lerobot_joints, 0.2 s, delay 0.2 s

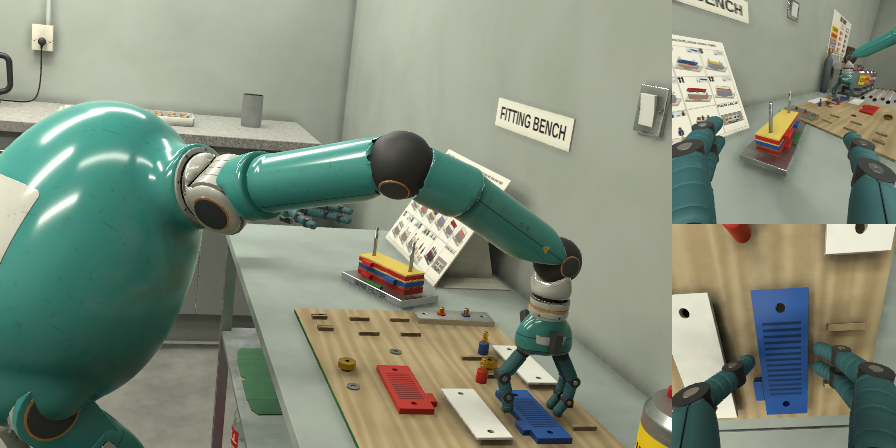R joints 59 116 -71 77 125 -61 9, 353 -685 32, 0 0 -100, 82 -58 0, 63, tips 0 -41 145, 12 40 147, -12 39 147. L joints 92 59 -77 80 9 39 157, 621 19 129, 18 -98 -9, -98 -18 0, 126, tips 0 75 145, 12 -74 147, -12 -74 147. Torso joints 366. Base. Camera -782 -1230 583, 73 64 -24, 67 -73 11
{"right_j1.pos": 59.1, "right_j2.pos": 115.7, "right_j3.pos": -70.9, "right_j4.pos": 77.3, "right_j5.pos": 124.8, "right_j6.pos": -60.7, "right_j7.pos": 8.8, "right_grip.pos": 50, "right_thumb_x.pos": 0.0, "right_thumb_y.pos": -40.6, "right_thumb_z.pos": 145.4, "right_index_x.pos": 11.5, "right_index_y.pos": 39.6, "right_index_z.pos": 146.7, "right_middle_x.pos": -11.5, "right_middle_y.pos": 39.4, "right_middle_z.pos": 146.8, "left_j1.pos": 92.3, "left_j2.pos": 59.3, "left_j3.pos": -77.3, "left_j4.pos": 80.1, "left_j5.pos": 8.9, "left_j6.pos": 38.6, "left_j7.pos": 157.3, "left_grip.pos": 100, "left_thumb_x.pos": 0.0, "left_thumb_y.pos": 75.1, "left_thumb_z.pos": 145.5, "left_index_x.pos": 11.5, "left_index_y.pos": -74.1, "left_index_z.pos": 146.5, "left_middle_x.pos": -11.5, "left_middle_y.pos": -74.1, "left_middle_z.pos": 146.5, "t1.pos": 366.5, "forward.pos": 0.0, "left.pos": 0.0, "turn_left.pos": 0.0}

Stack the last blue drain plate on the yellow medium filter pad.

{"right_j1.pos": 58.9, "right_j2.pos": 115.3, "right_j3.pos": -71.1, "right_j4.pos": 77.2, "right_j5.pos": 124.8, "right_j6.pos": -60.2, "right_j7.pos": 8.7, "right_grip.pos": 50, "right_thumb_x.pos": 0.0, "right_thumb_y.pos": -40.8, "right_thumb_z.pos": 145.6, "right_index_x.pos": 11.5, "right_index_y.pos": 39.6, "right_index_z.pos": 146.8, "right_middle_x.pos": -11.5, "right_middle_y.pos": 39.8, "right_middle_z.pos": 146.9, "left_j1.pos": 92.3, "left_j2.pos": 59.3, "left_j3.pos": -77.3, "left_j4.pos": 80.1, "left_j5.pos": 8.9, "left_j6.pos": 38.6, "left_j7.pos": 157.3, "left_grip.pos": 100, "left_thumb_x.pos": 0.0, "left_thumb_y.pos": 75.1, "left_thumb_z.pos": 145.4, "left_index_x.pos": 11.5, "left_index_y.pos": -74.1, "left_index_z.pos": 146.5, "left_middle_x.pos": -11.5, "left_middle_y.pos": -74.1, "left_middle_z.pos": 146.5, "t1.pos": 366.5, "forward.pos": 0.1, "left.pos": -0.1, "turn_left.pos": 0.0}
